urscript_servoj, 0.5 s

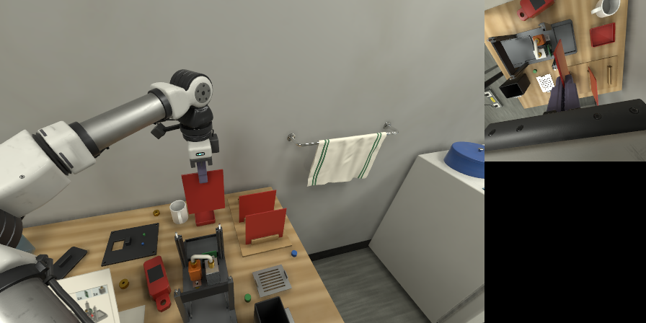R joints -53 111 75 103 67 98 35, 700 -23 333, 2 0 -100, 100 1 2, 2. Torso joints 670. Base. Camera 256 -20 679, 80 -19 -57, -23 -97 0
servoj([-0.9328, 1.9411, 1.3122, 1.8054, 1.1618, 1.7110, 0.6117])
rq_move(250)
set_torso([0.670])
set_base([0.000, 0.000, 0.0000])

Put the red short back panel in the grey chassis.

servoj([-1.0738, 1.8889, 1.2952, 1.9652, 1.1825, 1.6841, 0.6040])
rq_move(255)
